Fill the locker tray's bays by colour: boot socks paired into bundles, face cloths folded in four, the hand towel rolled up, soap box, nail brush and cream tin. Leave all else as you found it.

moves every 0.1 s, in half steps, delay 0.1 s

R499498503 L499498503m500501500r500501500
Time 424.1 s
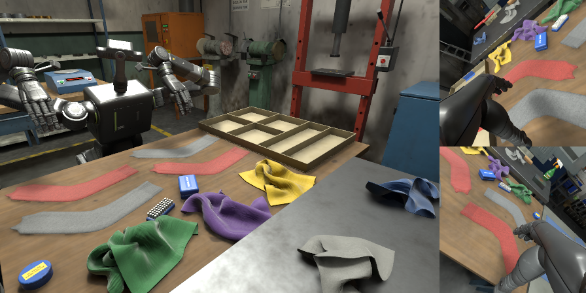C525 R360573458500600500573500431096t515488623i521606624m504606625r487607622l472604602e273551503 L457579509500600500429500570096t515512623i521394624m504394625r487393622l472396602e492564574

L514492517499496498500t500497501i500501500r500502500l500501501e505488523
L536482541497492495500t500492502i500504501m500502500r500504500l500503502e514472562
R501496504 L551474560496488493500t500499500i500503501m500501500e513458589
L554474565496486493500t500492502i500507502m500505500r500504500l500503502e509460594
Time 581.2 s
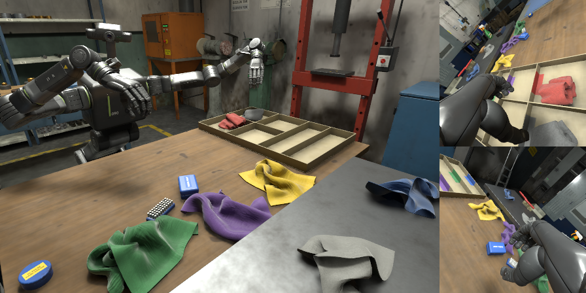C525 R440563450526596491591473469045t515517624i521577625m504577625r487578622l472579610e337561453 L546572587499599485516515597080t515500624i521406625m504405625r487404622l472404607e490566634

R499466498500500500500e518488512 L497464499e494456476
R501476497501500502500e519494514 L499472496503500501500e494460476
R502488496e519504511 L501486494e495472477
R501502497501500502500e516516506 L499498496e498490482
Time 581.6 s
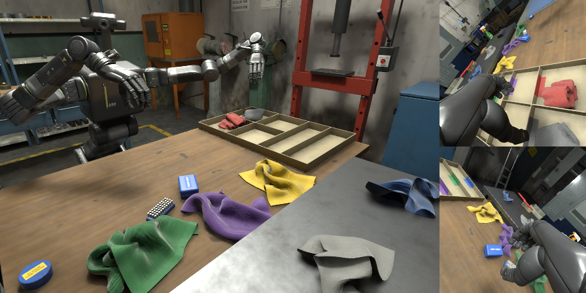C525 R441556449525596492591473469045t515517624i521577625m504577625r487578622l472579610e339559456 L546565587498599485516515598080t515500624i521406625m504405625r487404622l472404607e488558630

hold
R497498499 L497498499500500500500
hold
hold
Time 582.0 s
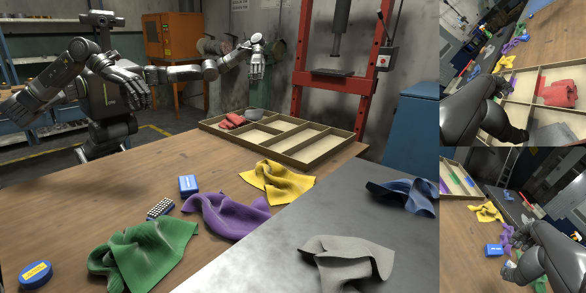C525 R441557449525597492592474469045t515517624i521577625m504577625r487578622l472579610e341561456 L546566587498599486516514598080t515500624i521406625m504405625r487404622l472404607e488557628

B503501500
L496494501 B511502500
B523505500
B534508500
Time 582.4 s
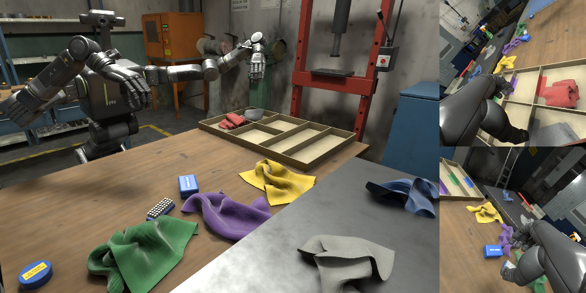C525 R443556448525596492591473470045t515517624i521577625m504577625r487578622l472579610e343561455 L548565586498599485516515598080t515500624i521406625m504405625r487404622l472404607e490557627

B544510500
B551511500
B553512500
R496496501 B554512500
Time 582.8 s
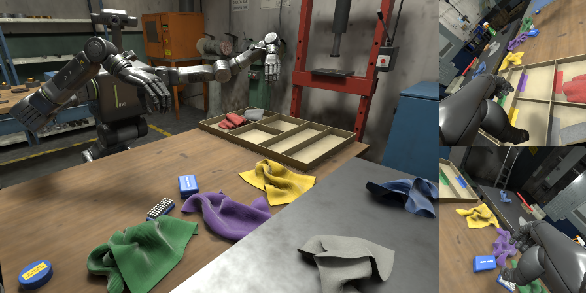C525 R461557437525597492592474469045t515517624i521577625m504577625r487578622l472579610e358561446 L566566575498599486516514598080t515500624i521406625m504405625r487404622l472404607e505556617

B552512500
B546510500
B537508500
B527506500
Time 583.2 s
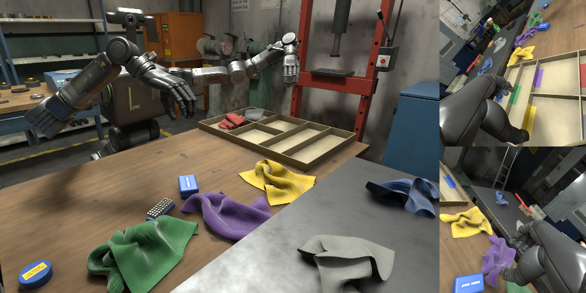C525 R480557426524597492592474469045t515517624i521577625m504577625r487578622l472579610e377561435 L585566563498599486516514598080t515500624i521406625m504405625r487404622l472404607e524557606

B516504500
hold
hold
hold
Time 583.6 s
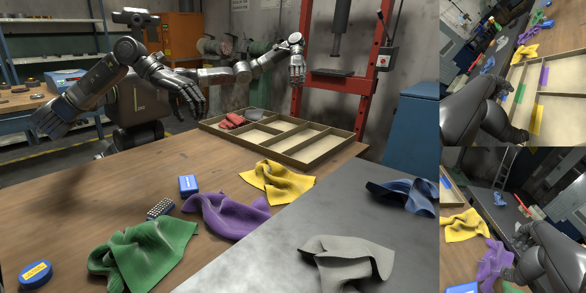C525 R484557423525597492592474469045t515517624i521577625m504577625r487578622l472579610e384561430 L589565561498599486516514598080t515500624i521406625m504405625r487404622l472404607e531557602

hold
hold
hold
hold
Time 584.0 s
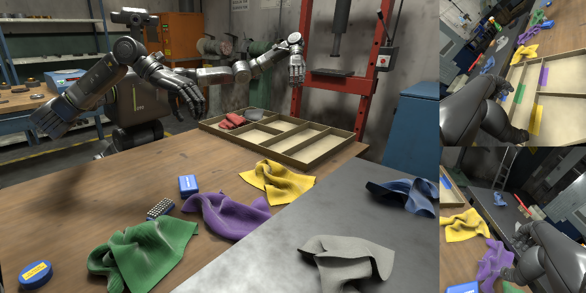C525 R484557423525597492592474469045t515517624i521577625m504577625r487578622l472579610e384561431 L589566561498599486516514598080t515500624i521406625m504405625r487404622l472404607e531557602

hold
hold
hold
R504510509501498502500i500499500 L479506475500494500500t500498500i500502501m500502500r500502500l500502501
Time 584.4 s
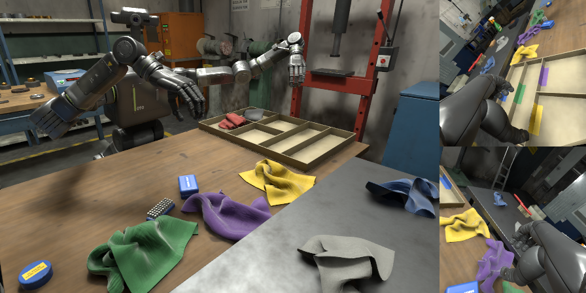C525 R484557423525597492592474469045t515517624i521577625m504577625r487578622l472579610e384561430 L589565561498599486516515598080t515500624i521406625m504405625r487404622l472404607e531557602

R512524518501496504500t500501500r500499500l500499500 L461516451502490499500t500495501i500504501m500501500r500506500l500504502
R515530523501496504500m500499500 L452522438503488501500t501486501i500509501m500504500
R513528523502496503500m501500500r500498500 L454520437501488502500t500496500i500504500m500504500r500503500l500503501
R511528524502494503500t501505500i500497500m500498500l500499500 L453520435500488500500i500502499m500505500r500503500l500503501
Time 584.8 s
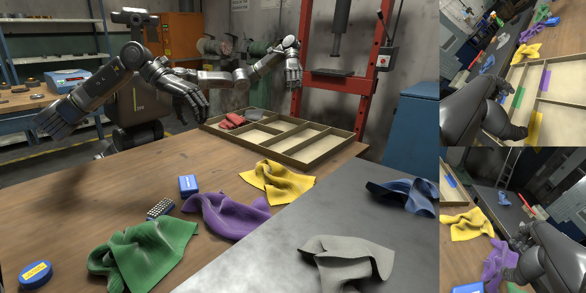C525 R487562427523597493593476471044t515517624i521576625m504576625r487577622l472578610e386562431 L582569551499599487509513599067t515492625i521412626m504408625r487410622l472408608e531566605

R511528524501494504500t500502500i500498500m500498500r500498500 L454520437500490500500t499500499i500502499m500505500r500505500l500505501
R512528526501494504500t500504500i500498500l500499500 L453518435500490500500i500503500m500505500
R514528525501496504500t500501500i500499500m500498500r500498500 L454518437500488500500t500496500m500501500r500506500l500505500
R514526525501496504500r500499500l500498500 L455520438501488502500t501486499i500509500m500504499
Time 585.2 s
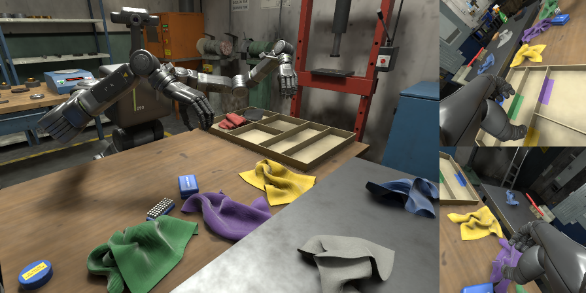C525 R489568432520598495595480475038t515521624i521574625m504574625r487575622l472577610e388565431 L573574538500599488502512599062t515491624i521415625m504414625r487414622l472414609e530575605

R514526525501496504500m501500500r500498500l500499500 L456520440501488502500t500496500i500505500m500505500r500504500l500503500
R512528526503496505500i500499500m500499500r500499500l500498500 L455520438500488500500t500498500r500503500l500502500
R512530526503494505500m499500500r500498500 L457520437502488499500t499500500i500502500m500505500r500505500l500504500e499516484
R511528524501494504500t500505500i500497500m500499500r500499500l500498500 L456518436502488499500t500498500m500505500
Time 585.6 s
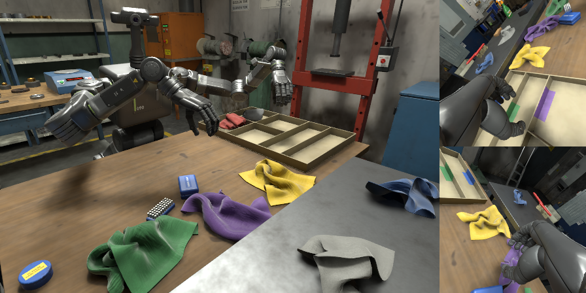C525 R492574436516599496596483477037t515521624i521573625m504574625r487573622l472576610e392567432 L565578526501599488493512599051t515485624i521421625m504418625r487419622l472417609e529581602

R513526523501496504500t500502500i500498500m500498500r500499500 L453518435500488500500t500494500i500504500m500501500r500505500l500505500
R514524525502496503500t500504500i500498500r500499500l500498500 L452516438500488500500t500499500i500502500m500501500r500502500l500501500
R514528525502496503500t500499500i500499500m500498500r500498500 L452520438500488500500t500496500i500505500m500505500r500505500l500505500
R513528523501494504500 L455518438500488500500t500497500m500505500
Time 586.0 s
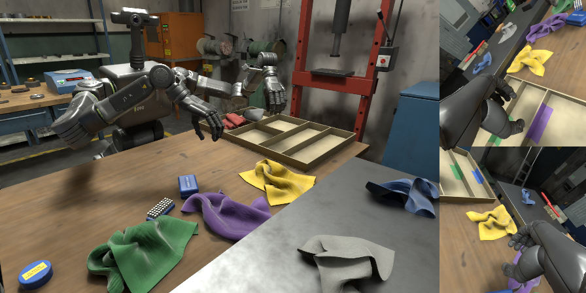C525 R496581442513599498597487481031t515524624i521571625m504571625r487572622l472574610e395569433 L555583511502599490484510598044t515482624i521424625m504422625r487424622l472422609e529584597

R511526524501494504500t500499500i500499500m500498500l500499500 L454520437503488501500t500496500i500505500m500505500r500505500l500505500
R511526524501496504500t500501500e513504506 L456518440502490499500t500496500i500504500m500505500l500503500
R511526524502496503500t500501500 L458518446500490500500t500494499m500502500
R506514517 L474510467t501486497i500507498m500504499
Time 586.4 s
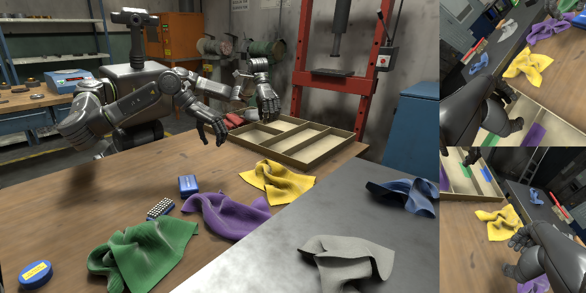C525 R498587447509600499598491484031t515524624i521570625m504569625r487570622l472573610e398571434 L547588498503600491476509597033t515477624i521430625m504429625r487429622l472427609e528586588

Lt500499500i500501500m500501500l500501500
R498498501 L498496501t500496499i500504499m500503499
Lt499507502i500497501m500500501
L498498501
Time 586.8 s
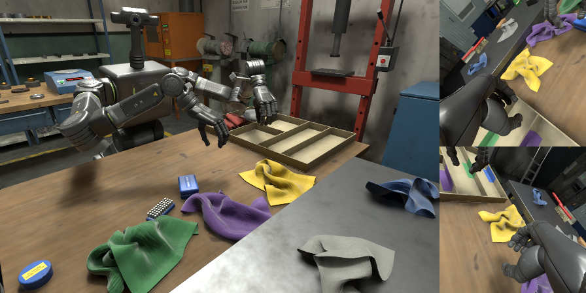C525 R499588449509600500598491485030t515524624i521570625m504569625r487570622l472573610e399572435 L544589495502600491474509596024t515471623i521434625m504431625r487430622l472428609e527587585

hold
hold
L498500501
hold
hold
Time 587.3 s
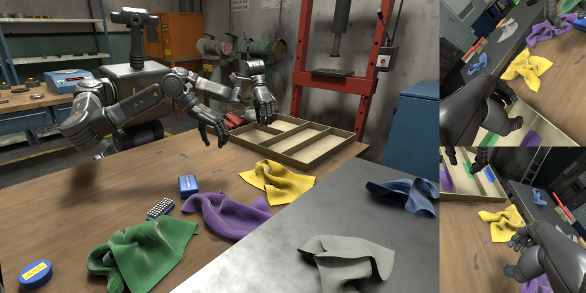C525 R499588449509600500598491485030t515524624i521570625m504569625r487570622l472573610e399572435 L544589495502600491474509596030t515476625i521431625m504430626r487430622l472428609e527587585

hold
Le503488505
Le510468520
L498496501e515454531
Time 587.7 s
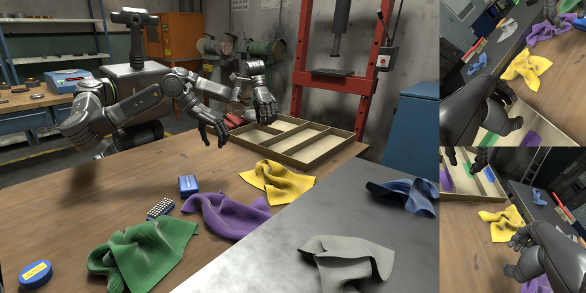C525 R499588449509600500598491485030t515524624i521570625m504569625r487570622l472573610e399572435 L544589495502600491474509596030t515476625i521431625m504430626r487430622l472428609e528587586

Le515448531
Le511448528
Le509448525
L498498501500500500500e507450522
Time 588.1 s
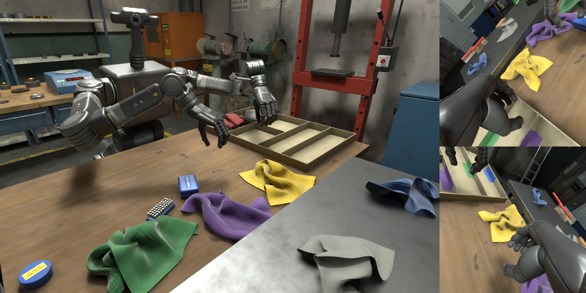C525 R499588449509600500598491485030t515524624i521570625m504569625r487570622l472573610e399572435 L545589495503600491474509596030t515476625i521431625m504430626r487430622l472428609e530576593

L498498501e505450518
Le504450517
Le502452513
Le500452514
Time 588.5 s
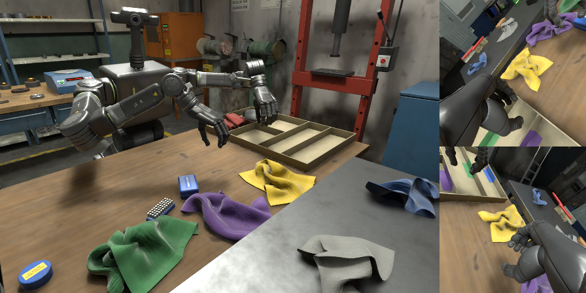C525 R499588449509600500598491485030t515524624i521570625m504569625r487570622l472573610e399572435 L545589495503600492474509596030t515476625i521431625m504430626r487430622l472428609e531566597

Le498452511
Le498464508
hold
hold
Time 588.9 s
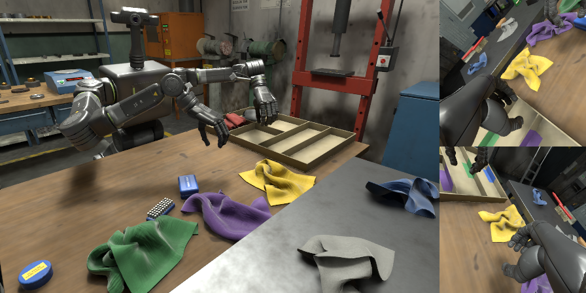C525 R499588449509600499598491485030t515524624i521570625m504569625r487570622l472573610e399572435 L545589496503600491474509596030t515476625i521431625m504430626r487430622l472428609e531556600

hold
hold
hold
L495508482502502499500i500499500l500499500
L494518461502504499500t500501500i500498500m500499500r500499500
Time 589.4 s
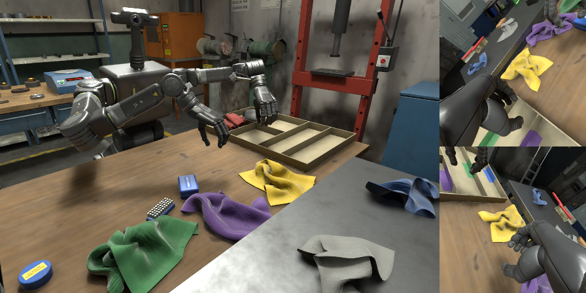C525 R499588449509600500598491485030t515524624i521570625m504569625r487570622l472573610e400572435 L545589496502600491474509596030t515476625i521431625m504430626r487430622l472428609e531556600

L492524451503506501500
L494522451503506501500t500502500m500498500l500499500
L493522452503506501500
L494520454502506499500t501502500i500499500r500499500l500498500e497502447
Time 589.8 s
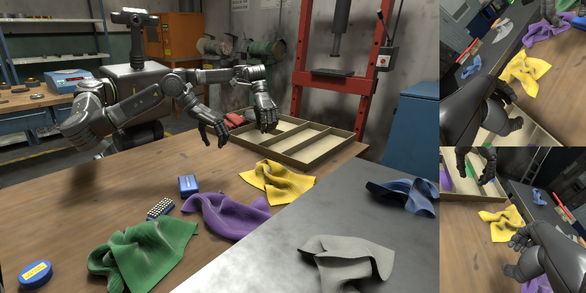C525 R499589448509600500598491485030t515524624i521570625m504569625r487570622l472573610e400572435 L544594487502600493477507597033t514477625i521429625m504429626r487429622l472427609e532557591

L493520452502506499500e494502451
L493520452502506499500i500498500m500499500r500498500
L491526453503506501500t500501500
L494524454500506500500t500501500m500498500l500499500
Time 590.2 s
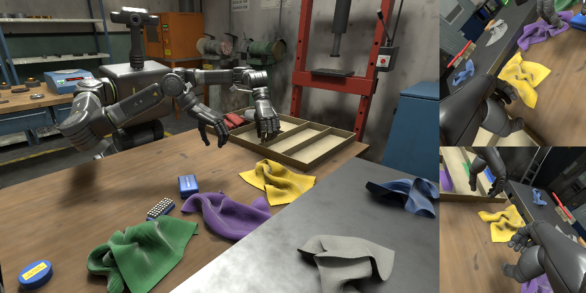C525 R499588449509600499598491485030t515524624i521570625m504569625r487570622l472573610e399572435 L543599477501600495482505598035t515478625i521428625m504428626r487428622l472425609e531558580

L496524457500506500500
L497524462502506499500
L498528471
L497530478
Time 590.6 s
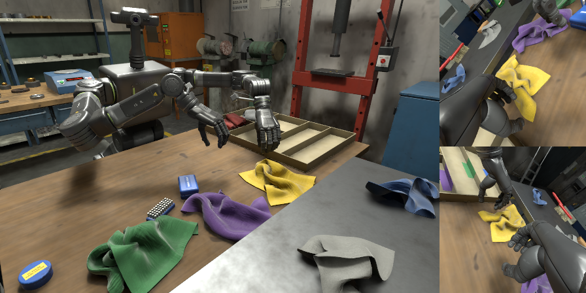C525 R499588448509600500598491485030t515524624i521570625m504569625r487570622l472573610e399572435 L542604467501600497486504599038t515479625i521427625m504426626r487427622l472425609e529561570

L500532488
L498530494
L499518498
L498506501
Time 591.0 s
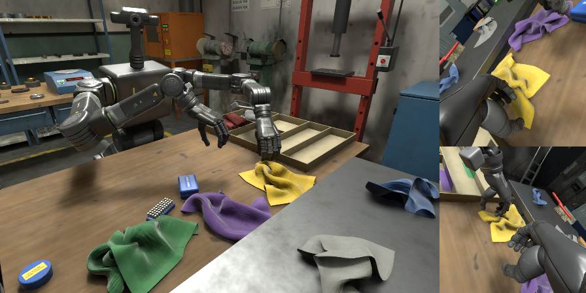C525 R499588448509600500598491485030t515524624i521570625m504569625r487570622l472573610e399572435 L542611464501600497486503599038t515479625i521427625m504426626r487427622l472425609e528565567

hold
hold
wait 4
L499516503
L501532502
